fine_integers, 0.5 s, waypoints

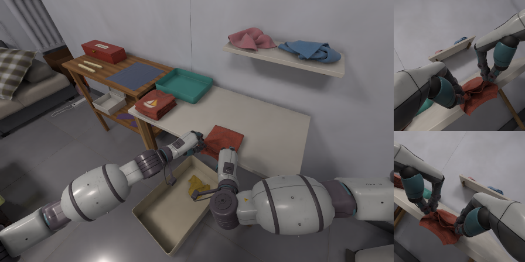R 616 -19 791, 68 0 -74, 73 -6 68, 0, tips 19 51 154, 30 62 155, 6 63 155. L 652 88 790, 53 -42 -74, -62 40 -67, 0, tips 21 -48 154, 30 -65 155, 6 -62 153. Base. Head 12 48. Camera 216 17 1380, 66 14 -74, 21 -98 0
61567,-1936,79134,18502,17396,7241,0,1938,5097,15421,3023,6200,15475,551,6316,15490,65224,8833,79019,-12621,23689,-9555,0,2096,-4751,15426,2965,-6480,15546,566,-6191,15297,0,0,0,2089,8372

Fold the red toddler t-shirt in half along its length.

61423,-1958,78103,18389,17335,7257,0,2241,6225,15107,2993,5563,15293,608,6033,15288,65145,8880,78092,-12511,23575,-9635,0,2253,-6552,14834,2885,-5085,15084,589,-6021,15217,7,2,0,2091,8384
